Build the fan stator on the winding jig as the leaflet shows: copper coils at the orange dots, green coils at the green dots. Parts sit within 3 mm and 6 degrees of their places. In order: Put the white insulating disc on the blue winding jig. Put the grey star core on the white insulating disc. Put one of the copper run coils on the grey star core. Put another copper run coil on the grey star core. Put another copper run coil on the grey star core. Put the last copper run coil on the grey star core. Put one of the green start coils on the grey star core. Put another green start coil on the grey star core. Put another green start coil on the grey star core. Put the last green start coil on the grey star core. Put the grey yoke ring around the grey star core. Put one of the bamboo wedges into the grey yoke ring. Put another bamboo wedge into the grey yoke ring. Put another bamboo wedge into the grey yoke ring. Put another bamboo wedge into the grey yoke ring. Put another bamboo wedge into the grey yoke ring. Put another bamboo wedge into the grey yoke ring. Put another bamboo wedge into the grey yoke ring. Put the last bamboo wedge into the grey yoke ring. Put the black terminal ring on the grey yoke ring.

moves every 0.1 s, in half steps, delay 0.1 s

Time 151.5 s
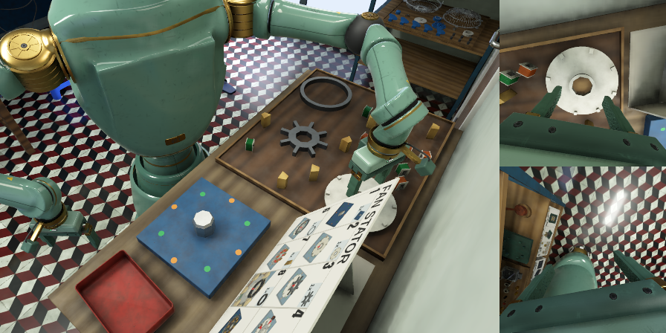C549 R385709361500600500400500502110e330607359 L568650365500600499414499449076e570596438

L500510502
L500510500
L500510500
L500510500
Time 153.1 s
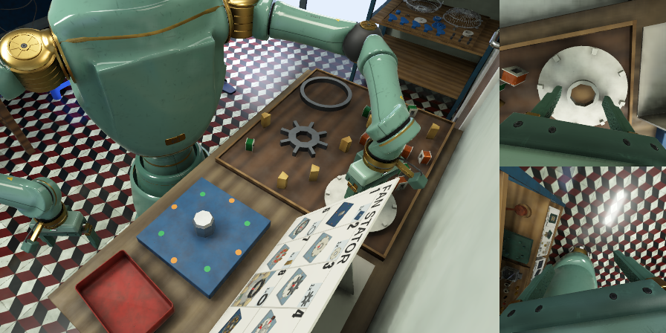C549 R385709361500600500400500502110e330607359 L569659365500600499413499450076e570601437

hold
L500500502
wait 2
L498502500
L498504500500500500486
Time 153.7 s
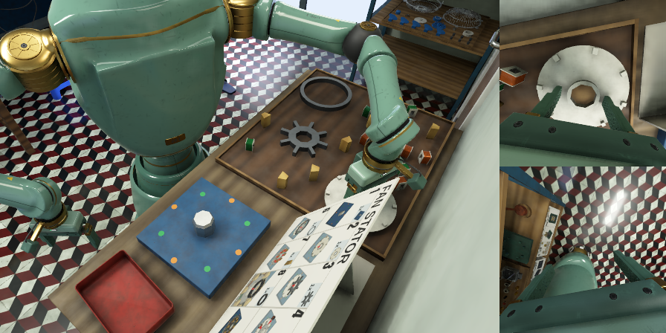C549 R385709361500600500400500502110e330607359 L569660365500600499413499450076e570601438

hold
hold
hold
L500500502500500500486
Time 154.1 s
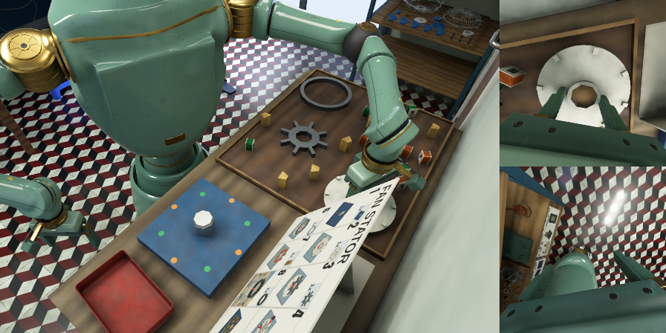C549 R385709361500600500400500502110e330607359 L568660365500600499413499450062e570601437

hold
L500500500500500500490
L500500500500500500490
L500500500500500500490
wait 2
L500492500
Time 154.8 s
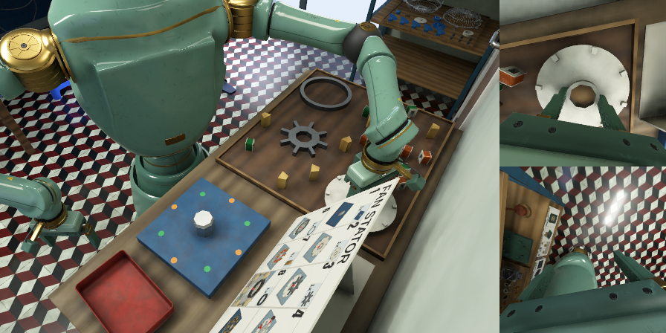C549 R385709361500600500400500502110e330607359 L568660365500600499413500450057e570601437

L500482500
L500464500
L498450500
L488440507
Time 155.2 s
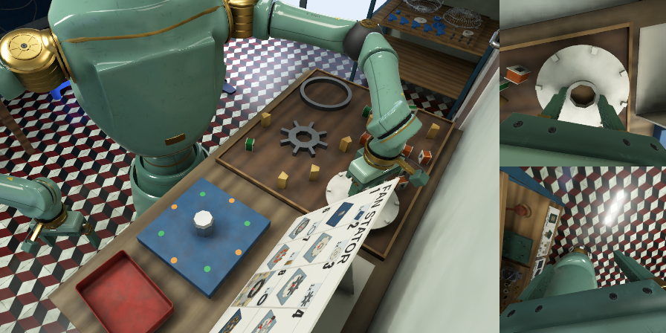C549 R385709361500600500400500502110e330607359 L568654365500600499413500450057e570598437

L473438517
L450454533
L427476548
L419492560
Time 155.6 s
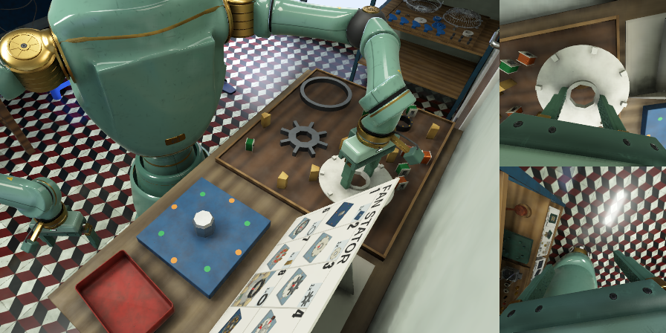C549 R385709361500600500400500502110e330607359 L559645371501600499413500450057e572593443

L419498560
L415498551
L410498539
L401498516
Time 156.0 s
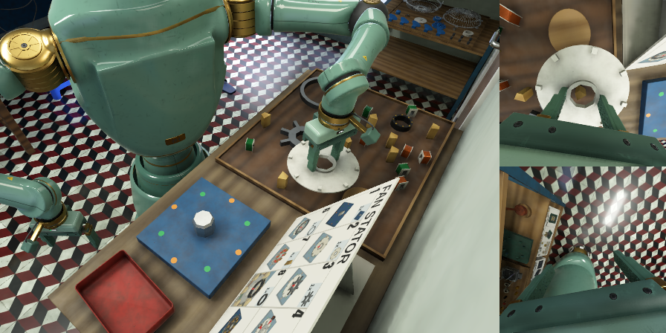C549 R385709361500600500400500502110e330607359 L541644382501600499413500450057e573591447

L394496496
L395496478
L402496464
L408496453e457494411
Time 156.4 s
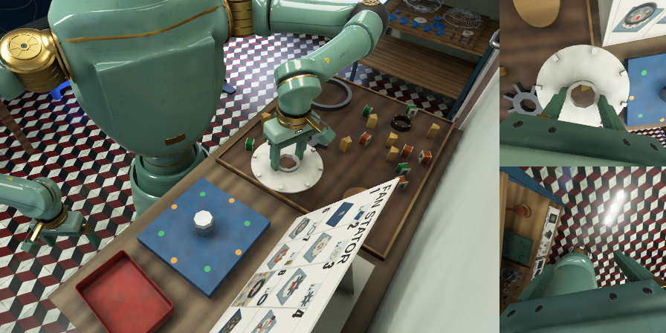C549 R385709361500600500400500502110e330607359 L520644378501600500413500450057e567587432

L413496443e449498411
L415494437
L415494435
L417498437
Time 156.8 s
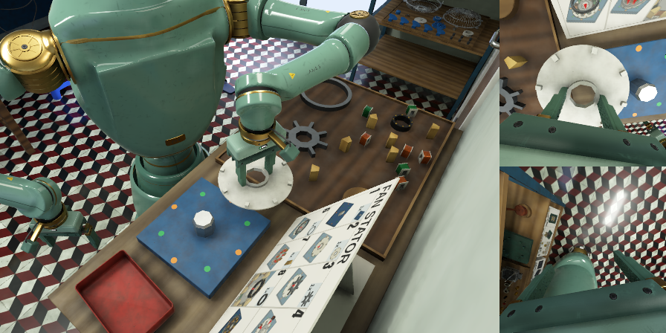C549 R385709361500600500400500502110e330607359 L504643367500600500413501450057e559586418

L421500440
L429500446
L435500452
L444500459e446510463
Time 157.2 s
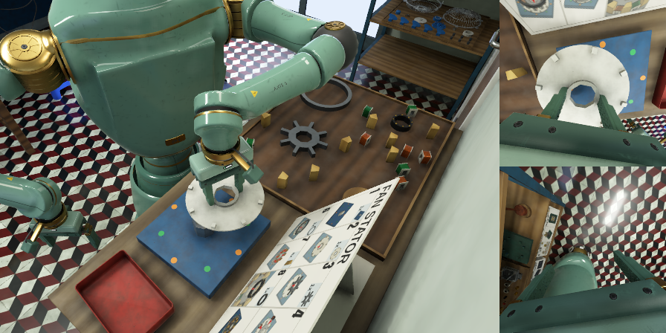C549 R385709361500600500400500502110e330607359 L487643353500600500413501450057e541585401

L454500463
L468506472
L477514481
L489518489
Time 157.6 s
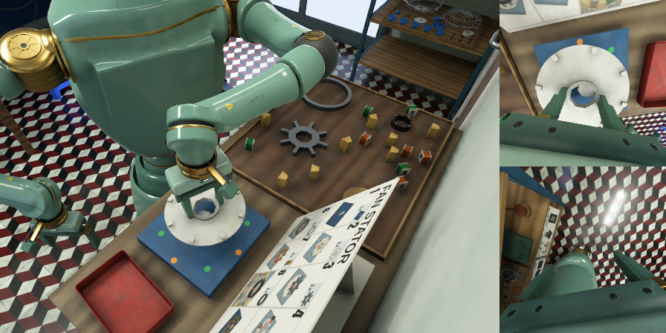C549 R385709361500600500400500502110e330607359 L479645347500600500413500450057e533587396

L496514498
L500508500
hold
hold
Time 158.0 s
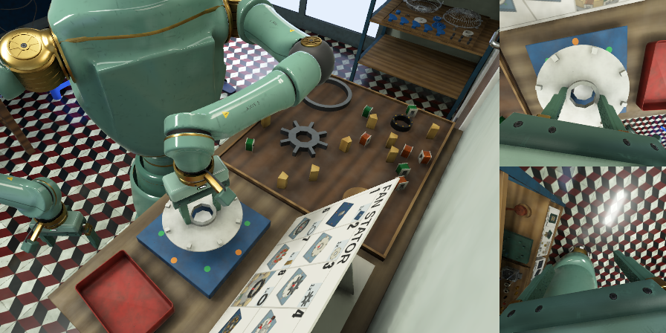C549 R385709361500600500400500502110e330607359 L479647346500600500413500450057e532589395

hold
L500500502500502500500
L498504500
L498508500
L498510500
L500508502
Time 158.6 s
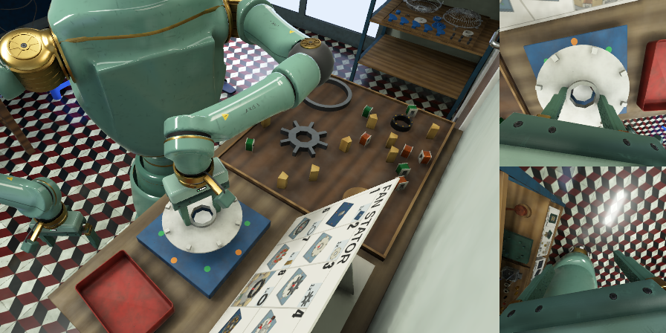C549 R385709361500600500400500502110e330607359 L479648346500600500413500451057e532589395

L500506502
L500504500
L500504500
L500506502
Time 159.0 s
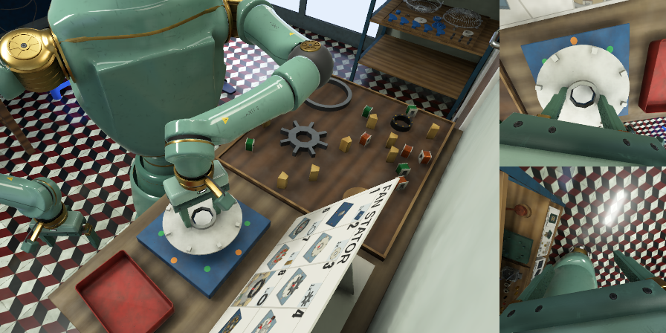C549 R385709361500600500400500502110e330607359 L478650346500600500413500451057e532591395

L500506502
L500506502
L498506502
L500506502
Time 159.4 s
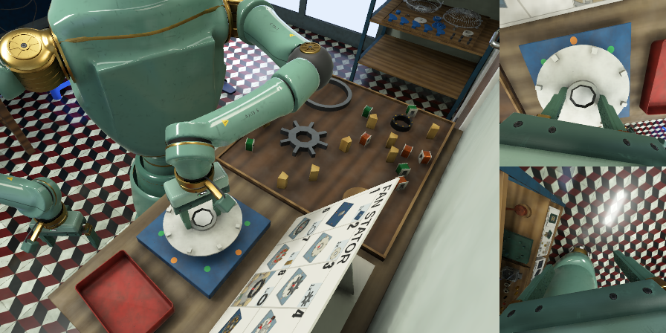C549 R385709361500600500400500502110e330607359 L478652346500600500413500451057e532592395

L500506502
L500508502
L498510502
L498512500
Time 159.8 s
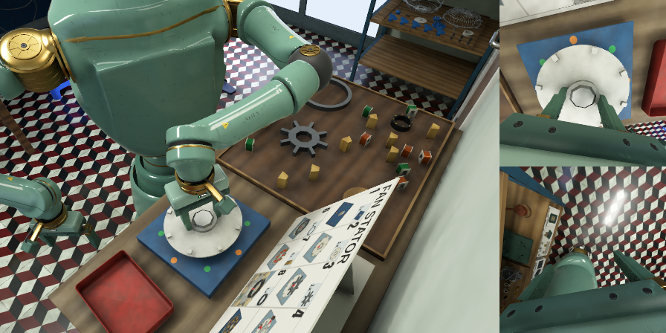C549 R385709361500600500400500502110e330607359 L479653346500600500413500451057e532593395

L498510500
L498510502
L500510502
L500510502
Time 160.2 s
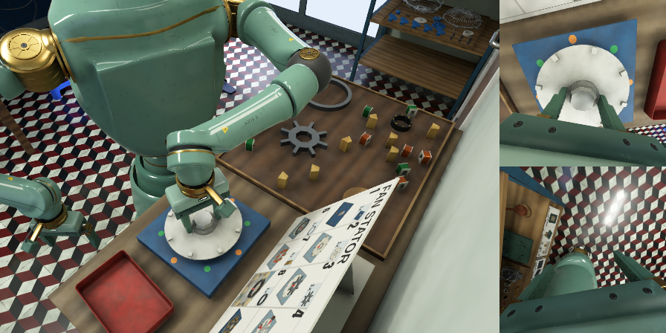C549 R385709361500600500400500502110e330607359 L478656346500600500413500451057e532595395

L500510502
L500508502
L500508502
L498506502
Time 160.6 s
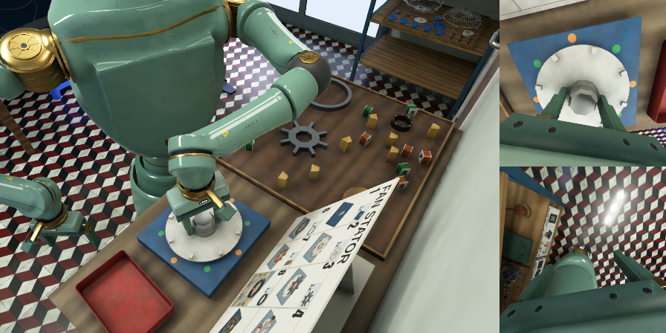C549 R385709361500600500400500502110e330607359 L479658346500600500413500451057e532596395

L498504502
L498502502
L498502502
L498502502
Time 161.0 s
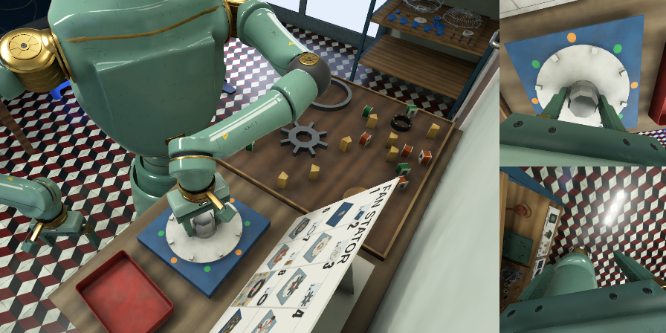C549 R385709361500600500400500502110e330607359 L479659346500600499413500451057e532597395

L498504500
hold
hold
L500498500
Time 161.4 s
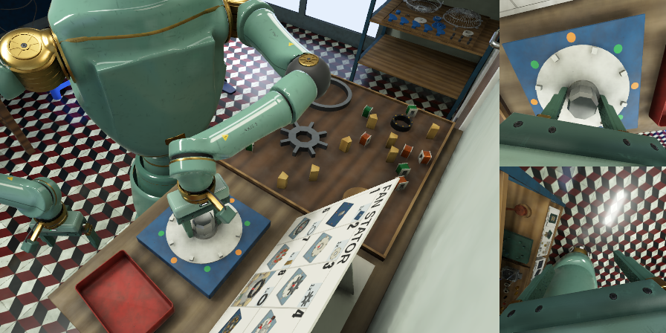C549 R385709361500600500400500502110e330607359 L479660346500600500413500451057e532597395

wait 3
L500500500500500500514
L498500500500500500513
hold
L500498502
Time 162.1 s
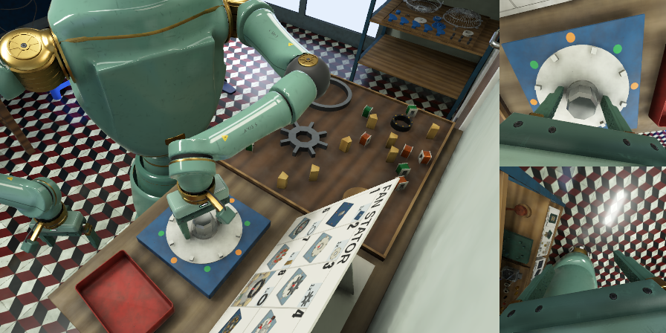C549 R385709361500600500400500502110e330607359 L478660346500600500413500451070e532597395

hold
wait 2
L500494502
L500486502500500500503
L502472500
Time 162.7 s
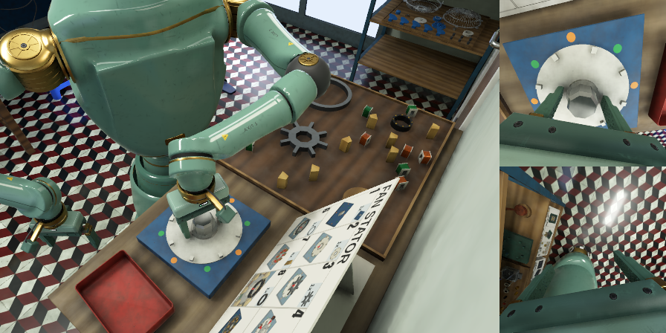C549 R385709361500600500400500502110e330607359 L478659346500600500413500451071e532597395

L502458498500500500507
L508446502
L513438513500500500503
L532452540500498502500
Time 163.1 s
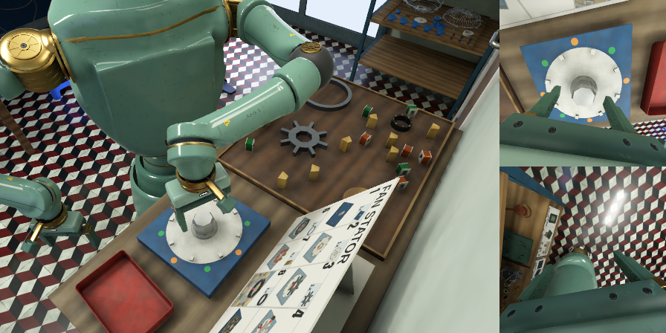C549 R385709361500600500400500502110e330607359 L480648347500600499413500451083e534589396

L552476567500496500503
L566494582502494500500
L567500584502494500500
L567502584502496500500e576502570
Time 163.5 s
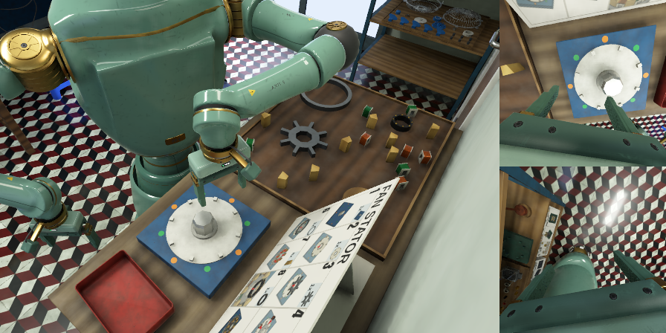C549 R385709361500600500400500502110e330607359 L490645360499600499415499448086e545585404

L567504584502496500505e572506574
L572506582502494500500e566506582
L574508580502494500503e561506588
L574504580502494500500e553506593
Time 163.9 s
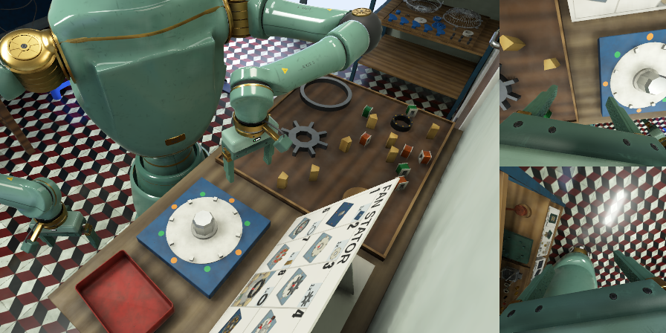C549 R385709361500600500400500502110e330607359 L505646377499600499417498445094e561586420

L572504580e549508599
L572500582502494498500e542508609
L573504586502494498505
L575506586502494500500
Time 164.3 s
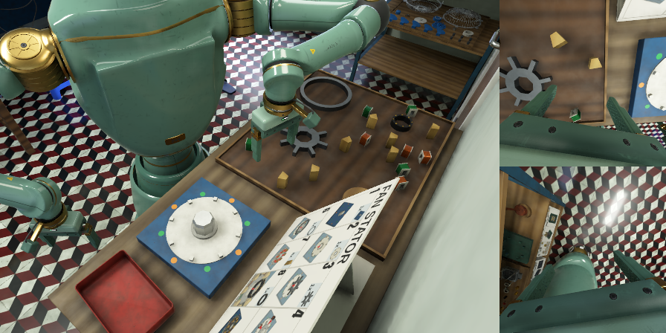C549 R385709361500600500400500502110e330607359 L520646394499600499419499442099e571588442

L573508586502494500500
L566506578
L558506567502496498503
L549516555
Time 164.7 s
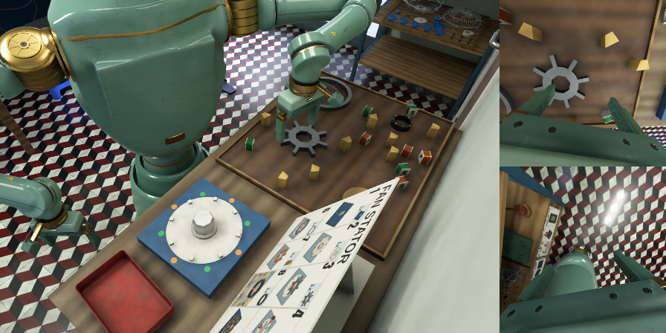C549 R385709361500600500400500502110e330607359 L536647413499600499421498439102e574592475

L542528542502496500500
L527534528
L509536515
L500530506
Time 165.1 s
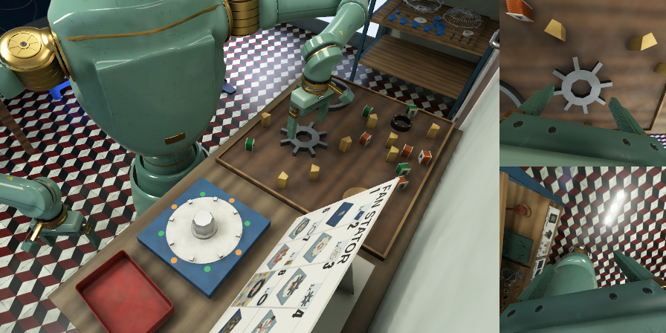C549 R385709361500600500400500502110e330607359 L542653419499600499422498437102e573595484

L500522502
L500512500
L500504500
hold
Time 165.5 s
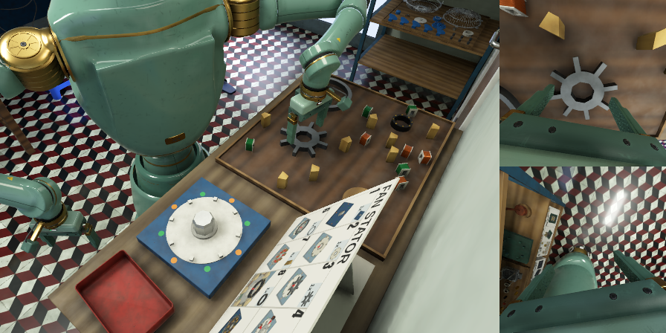C549 R385709361500600500400500502110e330607359 L541657419499600500422499437102e573596484

hold
L500506502
L500512502500500498500
L498516504
L496516504
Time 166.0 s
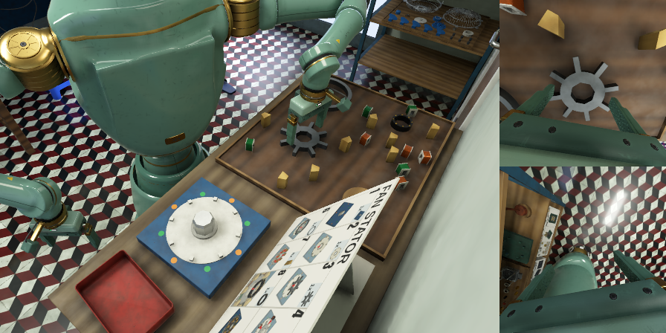C549 R385709361500600500400500502110e330607359 L541659419500600500422500437102e573597484

L498516502
L500514502
L500512500
L500510500
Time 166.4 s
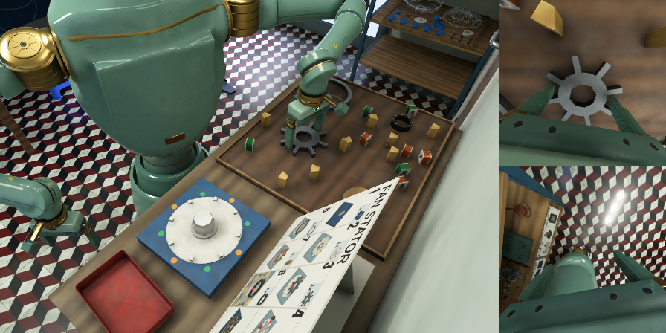C549 R385709361500600500400500502110e330607359 L541663420500600500422500437102e573597484

L500506500
hold
hold
L500498502500500500490
hold
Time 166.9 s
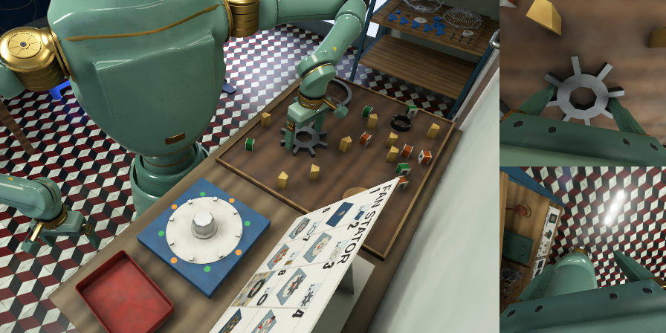C549 R385709361500600500400500502110e330607359 L541664419500600500422500437102e573598484

L500500500
hold
hold
L498498500498500500484
hold
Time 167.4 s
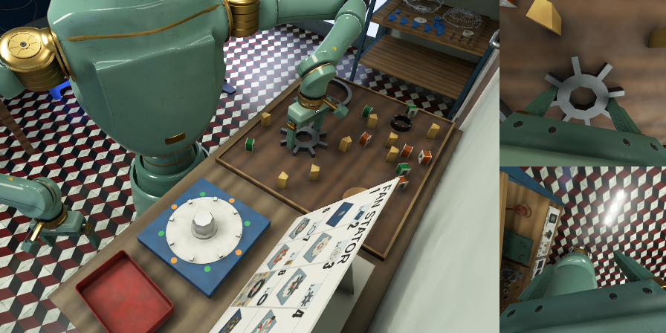C549 R385709361500600500400500502110e330607359 L541664419500600500422500437085e573598484

hold
L500498502500500500500
L500498502500500500490
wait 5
L498490500
L498478500
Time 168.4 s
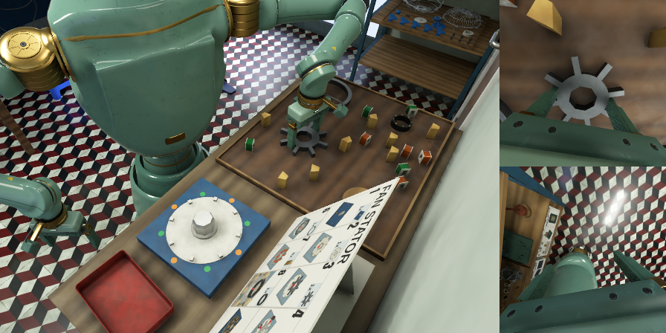C549 R385709361500600500400500502110e330607359 L541664420500600500422500437085e573598484

L500460500
L500446500
L498432500
L492430496
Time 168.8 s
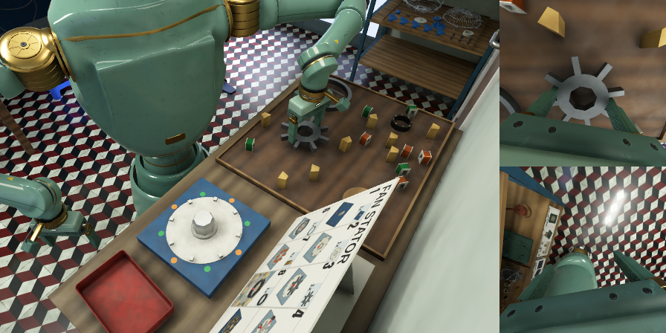C549 R385709361500600500400500502110e330607359 L541656420500600500422500437085e573595485

L477438479
L462450458500502500500
L447466437500504500500
L438482424500506500500e507472380
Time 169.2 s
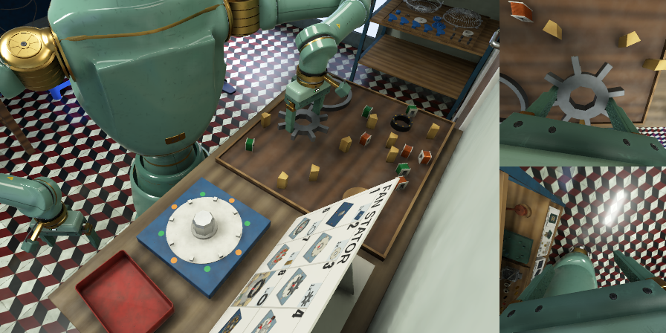C549 R385709361500600500400500502110e330607359 L536645414500600500422500438085e575591472

L434490420e497474376
L434494422498504500500e487480383
L434494424498506502500e476484388
L434494422498506502500e468486392
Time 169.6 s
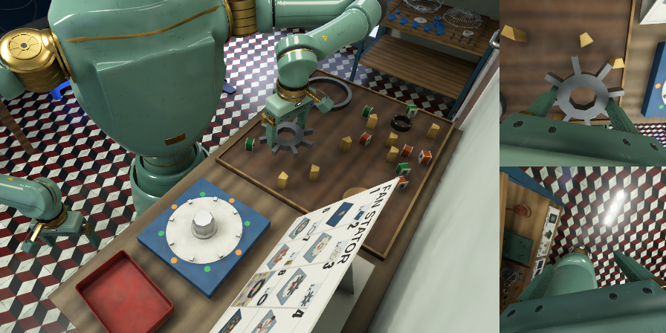C549 R385709361500600500400500502110e330607359 L524644399500600500420500440085e574588452

L432492422498504500500e462488396
L430492422498504500500e454488399
L430490424498506500500
L430490422498506502500
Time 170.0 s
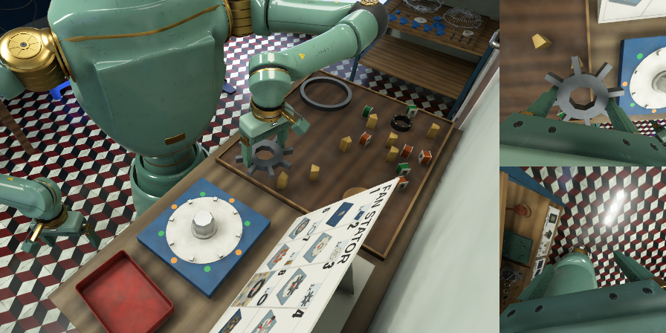C549 R385709361500600500400500502110e330607359 L508644380500600500417500443085e563585424

L432490424498504502500
L436492428498504500500
L440492431498504500500
L444494433498504500500
